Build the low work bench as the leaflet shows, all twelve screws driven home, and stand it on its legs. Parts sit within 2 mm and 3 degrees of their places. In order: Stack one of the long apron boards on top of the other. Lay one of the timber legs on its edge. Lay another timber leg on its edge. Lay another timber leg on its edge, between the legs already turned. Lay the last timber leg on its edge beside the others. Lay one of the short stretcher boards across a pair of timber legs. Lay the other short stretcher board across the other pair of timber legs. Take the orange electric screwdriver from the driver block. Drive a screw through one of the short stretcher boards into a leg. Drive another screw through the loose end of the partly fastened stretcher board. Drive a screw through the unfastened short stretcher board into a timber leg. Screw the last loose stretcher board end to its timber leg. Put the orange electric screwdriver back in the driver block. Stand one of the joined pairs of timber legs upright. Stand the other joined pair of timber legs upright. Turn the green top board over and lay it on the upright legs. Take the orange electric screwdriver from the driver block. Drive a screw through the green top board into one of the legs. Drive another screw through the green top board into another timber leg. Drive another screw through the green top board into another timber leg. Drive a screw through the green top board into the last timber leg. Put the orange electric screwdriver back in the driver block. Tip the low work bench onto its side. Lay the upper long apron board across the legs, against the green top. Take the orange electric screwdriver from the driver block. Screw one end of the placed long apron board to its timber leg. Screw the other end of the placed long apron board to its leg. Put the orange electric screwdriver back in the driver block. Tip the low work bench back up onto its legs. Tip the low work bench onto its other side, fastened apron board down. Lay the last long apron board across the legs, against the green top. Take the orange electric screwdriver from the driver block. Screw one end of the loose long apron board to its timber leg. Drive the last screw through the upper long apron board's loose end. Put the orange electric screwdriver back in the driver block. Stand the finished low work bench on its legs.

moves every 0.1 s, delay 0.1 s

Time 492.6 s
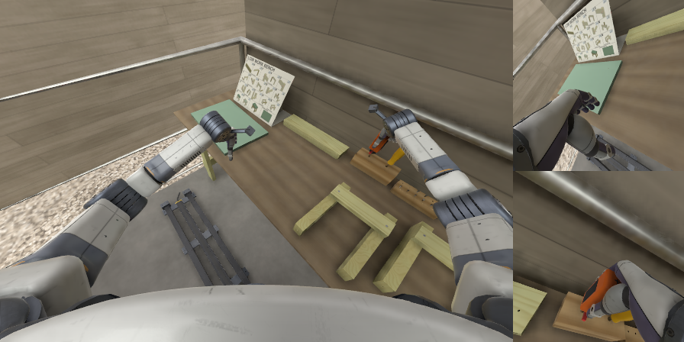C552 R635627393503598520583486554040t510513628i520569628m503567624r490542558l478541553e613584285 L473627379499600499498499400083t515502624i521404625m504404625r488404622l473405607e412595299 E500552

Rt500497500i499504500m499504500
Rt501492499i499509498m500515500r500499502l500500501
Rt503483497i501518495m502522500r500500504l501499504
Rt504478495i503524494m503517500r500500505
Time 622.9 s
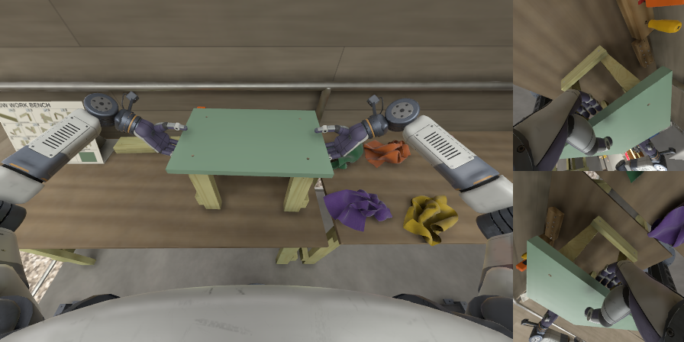C552 R547592356400501502501600503054t516513624i521582625m504582626r488583622l473584609e625577275 L441592357600499496499400499054t516488624i522419626m504418625r487418622l473416609e372571277 E500552

R500500500498500500500t499500500
hold
hold
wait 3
R500500502 L500501501
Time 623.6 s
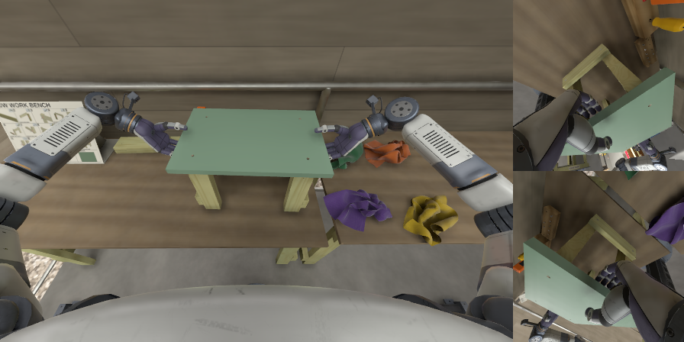C552 R547592356400501502501600500054t515512624i521581625m504582626r488582622l472584609e624577276 L441592357600499496499400501054t516487625i521419626m504418625r487419622l473416609e373571278 E500552

hold
R499501501 L500501501
hold
hold
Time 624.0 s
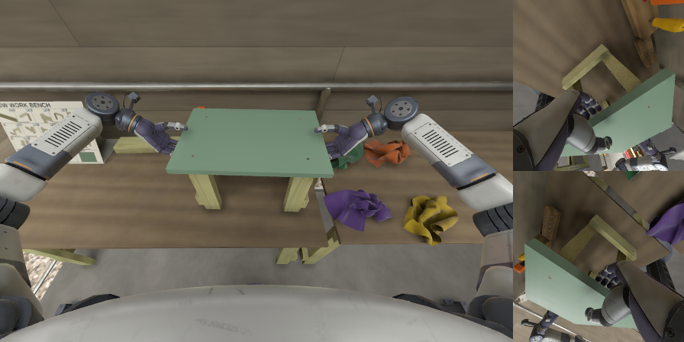C552 R547592356400501502501600500054t515512624i521581625m504582626r488582622l472584609e624577276 L441592358600499496499400501054t516487625i521419626m504418625r487419622l473416609e373571278 E500552

L500500500
R502500500 L498500500
R506499500 L494500501
R513499500 L488500501
R520499499 L480500501
R526499498 L474500501
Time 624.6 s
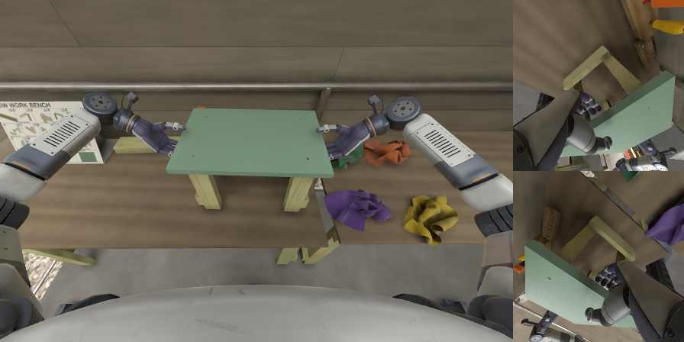C552 R549592356400500502500600500054t515512624i521581625m504582626r488582622l472584609e624577276 L439592358600499496499400501054t516487625i521419626m504418625r487419622l473416609e373571278 E500552

R527498498501499499500 L471499501501501501500e496492497
R526495499504496497500 L473496501504504503500e498492500
R521490501509491494500 L479490502509508507500e500490505
R516484503513487490500 L486484503513513510500
